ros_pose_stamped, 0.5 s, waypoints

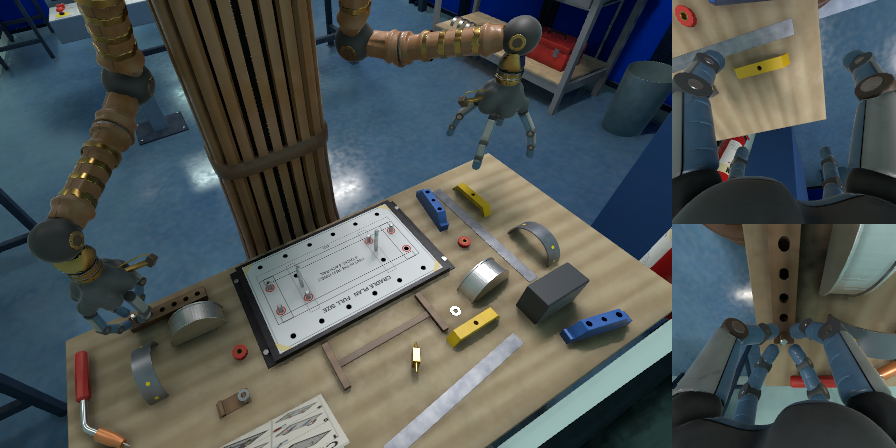R 217 -505 50, 0 0 -100, 70 -71 0, 29, tips 0 -24 179, 25 0 179, 0 24 179, -24 0 179. L 283 520 175, 0 0 -100, -87 -50 0, 195, tips 0 110 179, 110 0 179, 0 -110 179, -110 0 179. Base. Camera 839 -232 813, -60 28 -75, 48 87 -6
right_pose: {position: {x: 0.2173, y: -0.5050, z: 0.0500}, orientation: {x: -0.925, y: -0.380, z: 0.000, w: 0.000}}
right_gripper: {position: 0.0285}
right_thumb: {thumb_x: 0.0000, thumb_y: -0.0242, thumb_z: 0.1786}
right_index: {index_x: 0.0246, index_y: 0.0005, index_z: 0.1790}
right_middle: {middle_x: -0.0001, middle_y: 0.0239, middle_z: 0.1787}
right_ring: {ring_x: -0.0242, ring_y: -0.0003, ring_z: 0.1791}
left_pose: {position: {x: 0.2827, y: 0.5199, z: 0.1748}, orientation: {x: -0.865, y: 0.501, z: -0.001, w: 0.000}}
left_gripper: {position: 0.1954}
left_thumb: {thumb_x: 0.0000, thumb_y: 0.1098, thumb_z: 0.1788}
left_index: {index_x: 0.1098, index_y: 0.0000, index_z: 0.1788}
left_middle: {middle_x: 0.0000, middle_y: -0.1098, middle_z: 0.1788}
left_ring: {ring_x: -0.1098, ring_y: 0.0000, ring_z: 0.1788}
base: {forward: 0.0000, left: 0.0000, turn_left: 0.000}

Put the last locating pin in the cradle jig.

right_pose: {position: {x: 0.2168, y: -0.5039, z: 0.0418}, orientation: {x: -0.925, y: -0.380, z: -0.001, w: -0.002}}
right_gripper: {position: 0.0286}
right_thumb: {thumb_x: 0.0000, thumb_y: -0.0235, thumb_z: 0.1793}
right_index: {index_x: 0.0247, index_y: 0.0005, index_z: 0.1790}
right_ring: {ring_x: -0.0241, ring_y: -0.0004, ring_z: 0.1790}
left_pose: {position: {x: 0.2824, y: 0.5201, z: 0.1744}, orientation: {x: -0.865, y: 0.501, z: -0.001, w: 0.000}}
left_index: {index_x: 0.1099, index_y: 0.0000, index_z: 0.1788}
